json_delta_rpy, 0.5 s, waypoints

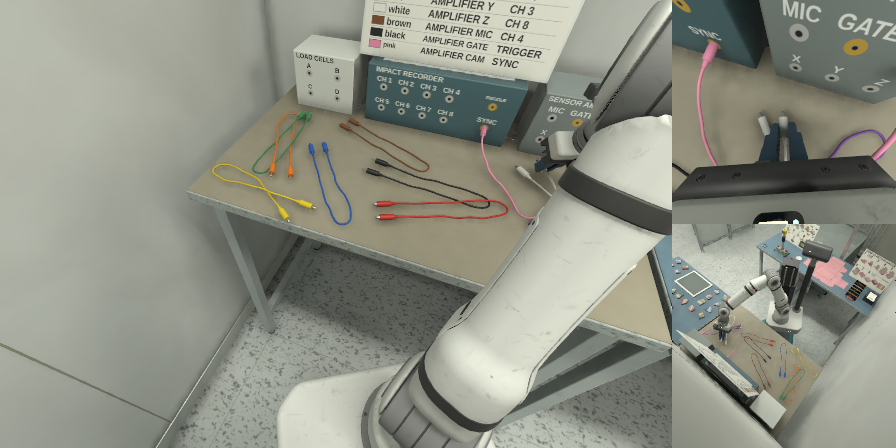R 459 -407 35, 50 -8 -86, -15 -99 0, 11. Base. Head -10 49. Camera 0 136 475, 64 -11 -76, -17 -98 0

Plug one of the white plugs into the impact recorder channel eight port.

{"arm": {"position": {"x": 11.0, "y": 84.7, "z": 77.2}, "rotation": {"roll": 0.0, "pitch": -0.1, "yaw": -7.6}, "grip": 0.00}, "base": {"forward": -0.2, "left": 0.0, "turn_left": 0.0}}
